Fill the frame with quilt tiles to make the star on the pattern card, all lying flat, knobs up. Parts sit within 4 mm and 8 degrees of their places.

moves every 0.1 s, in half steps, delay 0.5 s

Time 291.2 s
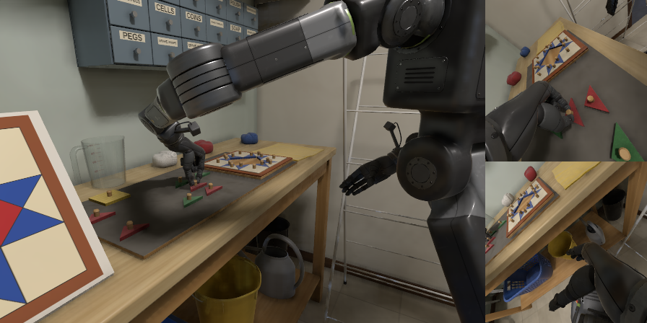C515 R593576467429545446463542583096t515488623i521606624m504606625r487607622l472604602e704543431 L468566451500600500447500415002t515466625i516442626m507456574r491460566l479461559e490497369

L501472502
L505450507500496500500
L509440514500488500500
L523454534500468500500
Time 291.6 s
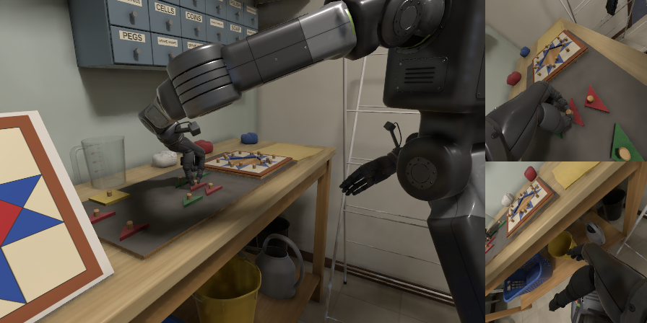C515 R593576467429545446463542583096t515488623i521606624m504606625r487607622l472604602e704543431 L468566451500600500447500415001t515465624i516442626m507456571r491460562l479461556e490497369

L539480554498450501500
L547498564498440501500
L548500567500436500500
L549502569502436499500
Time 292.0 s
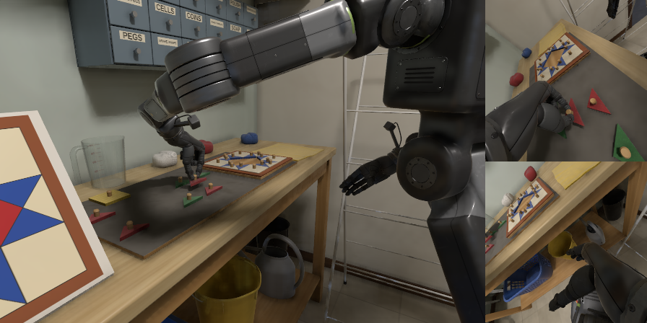C515 R593576467429545446463542583096t515488623i521606624m504606625r487607622l472604602e704543431 L468558452499600500449500414001t515465624i516442626m507456568r490459561l479460556e488492367

L552502572502434499500e513564536
L555500575502432499500e526596554
L555500580501424502500
L557502592501414502500
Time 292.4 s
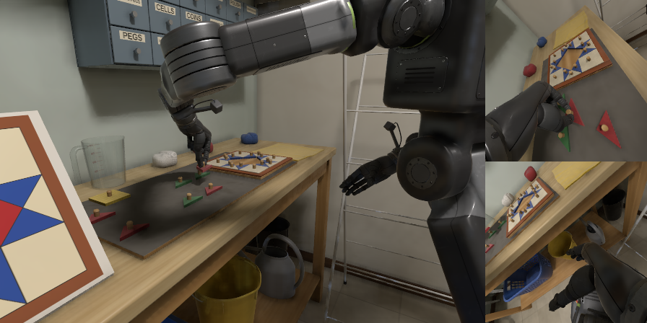C515 R593576467429545446463542583096t515488623i521606624m504606625r487607622l472604602e704543431 L476554462499600498481498402001t515465624i516442626m507456568r490459561l479460556e488491368

L560502599501410502500
L558502594498416501500
L548508574498432501500
L529522545499458503500
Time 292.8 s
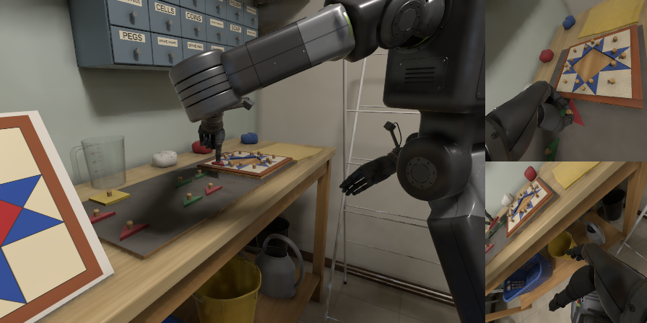C515 R593576467429545446463542583096t515488623i521606624m504606625r487607622l472604602e704543431 L487554477500600499527499404001t515465624i516442626m507456568r490459561l479460556e492507378

L513532519499478503500
L504532505
L503522501
L502512499
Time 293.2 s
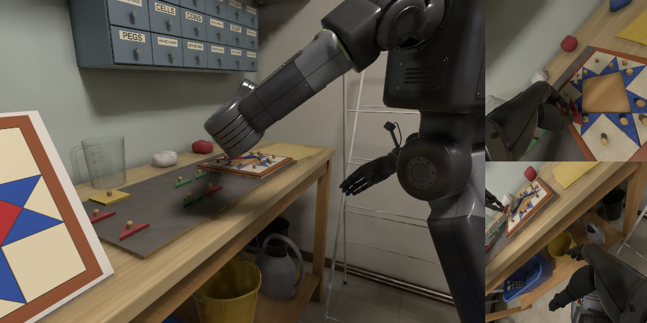C515 R593576468429545446463542583096t515488623i521606624m504606625r487607622l472604602e704543431 L498554496501600500576499435001t515465624i516442626m507456568r490459561l479460556e505523406

hold
hold
L500502500
hold
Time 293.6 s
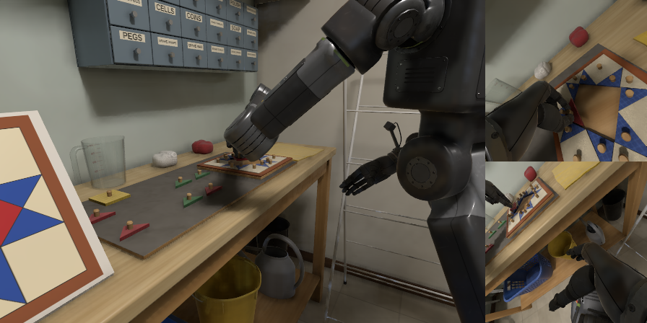C515 R593576468429545446463542583096t515488623i521606624m504606625r487607622l472604602e704543431 L501559500500600499585500447001t515465624i516442626m507456568r490459561l479460556e509525410

L500504500500504500500
L498504501500508500500
L498508501
L498512501
L500516500
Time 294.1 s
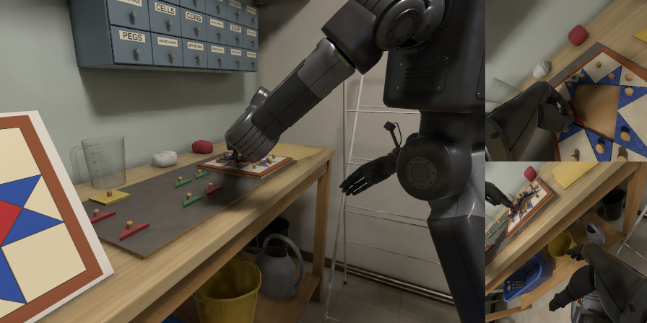C515 R593576468429545446463542583096t515488623i521606624m504606625r487607622l472604602e704543431 L501560500500600499584500446001t515465624i516442626m507456568r490459561l479460556e509526410

L499512498
L499508496
L495506493
hold
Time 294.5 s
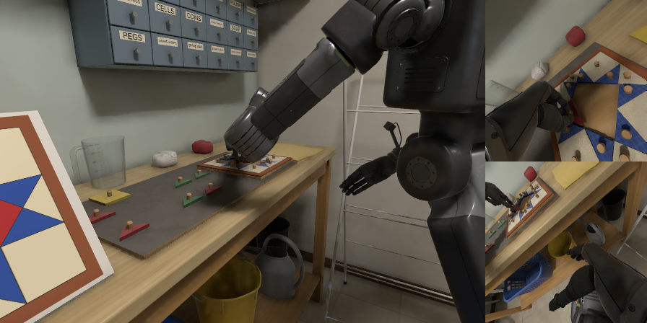C515 R593576468429545446463542583096t515488623i521606624m504606625r487607622l472604602e704543431 L501561500500600499582500443001t515465624i516442626m507456568r490459561l479460556e509526409

L497504497t501496499l500500499
Lt500498500i500502500l500500499
L499504498t500501500i500499500l500500501
Ll500500501
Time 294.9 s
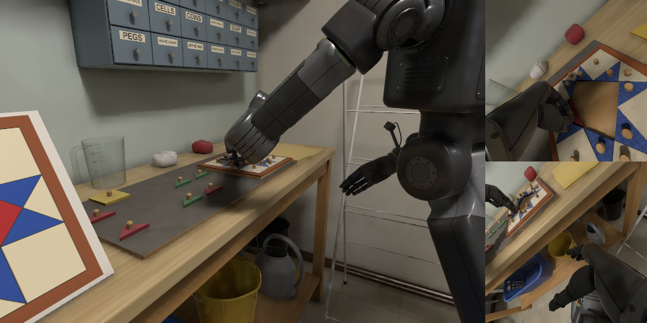C515 R593576468429545446463542583096t515488623i521606624m504606625r487607622l472604602e704543431 L500563500500600499582500443001t515465624i516442626m507456568r490459561l479460556e509526408

Lt500502500i500498500
Lt500502500i500497500
L500502500t500504500i499494500
Li499491499m500500502r500500502l501500501
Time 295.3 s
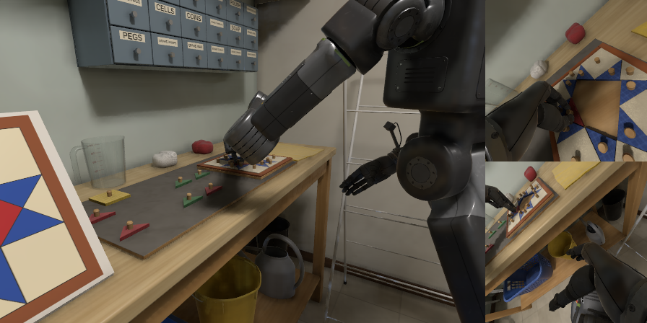C515 R593576468429545446463542583096t515488623i521606624m504606625r487607622l472604602e704543431 L500563499500600499582500443002t515466625i516442626m507456568r490459561l478460555e509526407

Li498492499m500501503r500501503l500500502
Li499496500m500501504r500501503
Li500501500r500500502l500500502
Lm500500502r500500502
Lt500501500m500499502
